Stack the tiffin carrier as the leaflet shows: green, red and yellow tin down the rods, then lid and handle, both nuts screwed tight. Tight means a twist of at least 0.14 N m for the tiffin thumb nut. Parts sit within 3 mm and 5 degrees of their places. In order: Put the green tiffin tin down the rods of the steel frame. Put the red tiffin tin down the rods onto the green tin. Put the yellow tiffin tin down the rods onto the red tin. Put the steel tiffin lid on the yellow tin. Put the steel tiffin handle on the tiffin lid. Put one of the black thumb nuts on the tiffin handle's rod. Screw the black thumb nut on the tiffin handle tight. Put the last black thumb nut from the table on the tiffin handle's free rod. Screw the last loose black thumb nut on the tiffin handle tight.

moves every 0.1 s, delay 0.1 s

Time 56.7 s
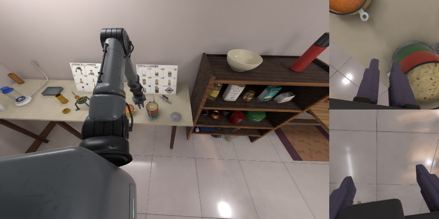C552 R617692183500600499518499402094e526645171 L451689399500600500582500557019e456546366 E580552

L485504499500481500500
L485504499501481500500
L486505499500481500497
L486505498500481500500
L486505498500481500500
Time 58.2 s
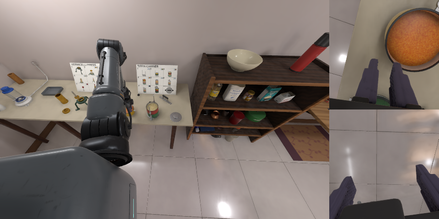C552 R617692183500600499518499402094e526645171 L427697396500600500488500599021e447556368 E580552

L485509499500489500500
L489509499500493500500
L494505500500496500500
hold
hold
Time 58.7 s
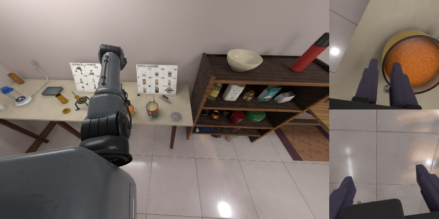C552 R617692183500600499518499402094e526645171 L421701396501600499472501596021e446561368 E580552

hold
L500505500500499500500
L500510499500498500500
L500513499500498500500
L500514499
L501512500
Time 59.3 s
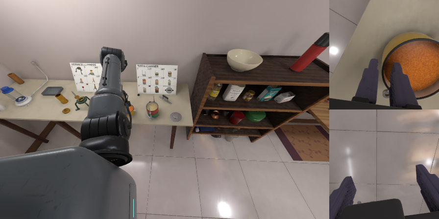C552 R617692183500600499518499402094e526645171 L421705395501600499470501596021e446565369 E580552

L501509499
L500505500
hold
L500500500
L500500500500500500479
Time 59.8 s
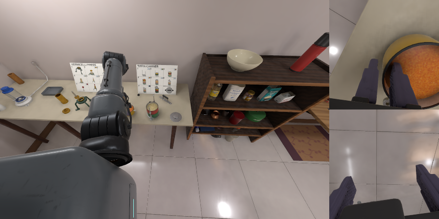C552 R617692183500600499518499402094e526645171 L421709395501600500470501595021e446569369 E580552

hold
hold
hold
hold
hold
L500499500
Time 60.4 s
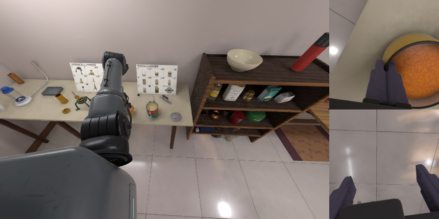C552 R617692183500600499518499402094e526645171 L421709395501600500470501595005e446569369 E580552

L501495499
L501490499
L499483501
L499478502501500501500
L499485501
